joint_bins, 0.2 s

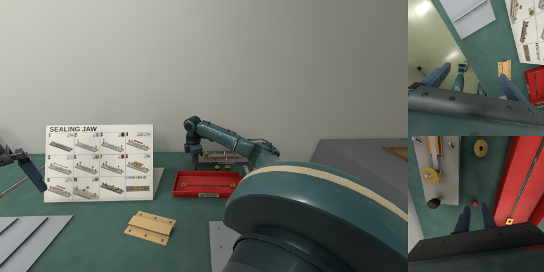R joints 43 62 -32 86 68 -103 132, 458 -462 876, -1 -1 -100, -86 51 0, 26. L joints 113 17 -92 79 -69 98 -117, 479 43 1088, 0 0 -100, 0 -100 0, 110. Torso joints 354. Base. Head -51 28. Camera 86 -71 1310, 55 -69 -47, -78 -63 0

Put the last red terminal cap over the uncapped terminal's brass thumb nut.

127 128 128 127 127 130 127 60 128 128 128 128 128 128 128 255 128 128 128 128 128 128
